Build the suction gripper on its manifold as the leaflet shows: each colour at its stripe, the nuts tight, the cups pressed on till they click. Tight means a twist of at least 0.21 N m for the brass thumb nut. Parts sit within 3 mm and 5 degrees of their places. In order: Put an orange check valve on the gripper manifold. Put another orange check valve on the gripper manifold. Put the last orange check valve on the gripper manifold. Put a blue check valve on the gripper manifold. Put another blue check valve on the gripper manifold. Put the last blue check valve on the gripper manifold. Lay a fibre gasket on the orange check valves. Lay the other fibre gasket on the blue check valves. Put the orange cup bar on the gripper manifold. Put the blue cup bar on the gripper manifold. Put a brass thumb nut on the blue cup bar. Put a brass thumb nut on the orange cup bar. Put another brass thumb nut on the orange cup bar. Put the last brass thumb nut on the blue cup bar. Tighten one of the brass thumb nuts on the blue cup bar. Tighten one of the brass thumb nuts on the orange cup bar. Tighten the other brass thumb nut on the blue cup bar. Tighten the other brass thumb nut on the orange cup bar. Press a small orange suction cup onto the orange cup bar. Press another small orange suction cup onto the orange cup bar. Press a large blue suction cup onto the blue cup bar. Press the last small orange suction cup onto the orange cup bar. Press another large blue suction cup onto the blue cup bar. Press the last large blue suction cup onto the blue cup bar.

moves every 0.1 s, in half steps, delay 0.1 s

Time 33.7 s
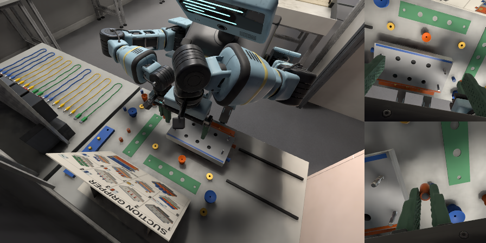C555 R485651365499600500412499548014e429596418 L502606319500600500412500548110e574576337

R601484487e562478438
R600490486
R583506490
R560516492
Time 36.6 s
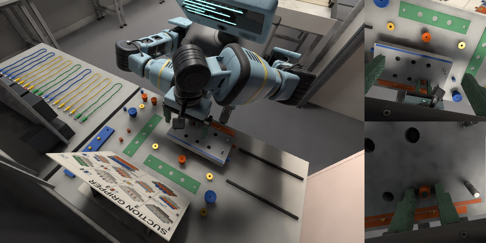C555 R516659360502600500413502548028e448597398 L502606319500600500412500548110e574576337

R452440500500500500505
R427456498
R410478499502500501500
R400500499502500501497
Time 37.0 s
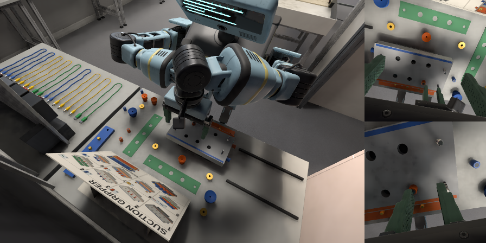C555 R503647360502600499412502548033e439593407 L502606320500600500412500548110e574576337

R400512499e452512552
R402520500
R403524499
R403530499501500503500
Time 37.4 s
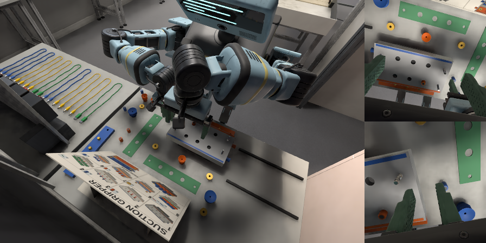C555 R484649360502600500412502548030e430596416 L502606319500600500412500548110e574576336

R405530500
R405530500
R406532498e477518540
R406532498e481514536
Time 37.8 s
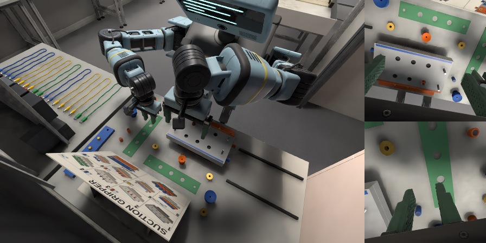C555 R463656360501600500412501548030e423602427 L502606319500600500412500548110e574576336

R407530499
R420526498
R436520499501500503500
R460512500
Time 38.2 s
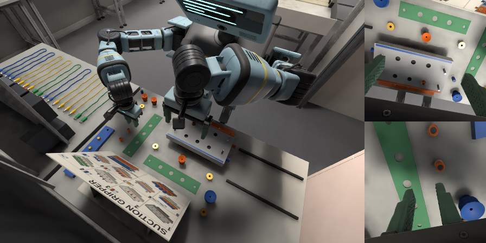C555 R443663360501600500413501548030e419606434 L502606319500600500412500548110e574576337

R477508499
R488504500 L500500500
hold
hold
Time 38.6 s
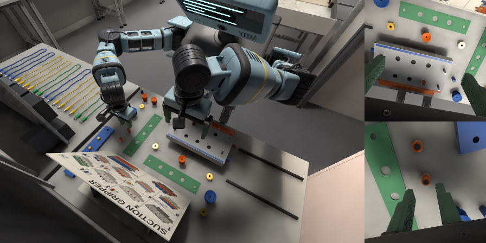C555 R436665360500600500412500548030e419607435 L502606319500600500412500548110e574576337

hold
R501516498
R501536498
R498546499
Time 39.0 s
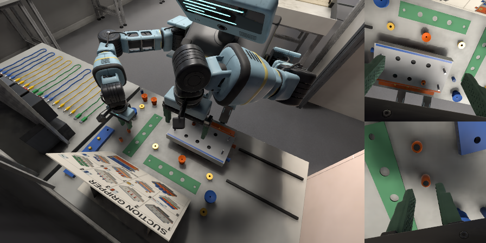C555 R436667360499600500412499548030e419608435 L502606320500600500412500548110e574576337

R498544499
R500532500e500506500
R502520501
R500508500
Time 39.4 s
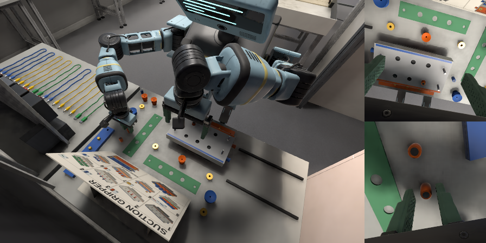C555 R436676360499600500413499548030e419611434 L502606320500600500412500548110e574576337

hold
hold
R500498500500500500477
hold
hold
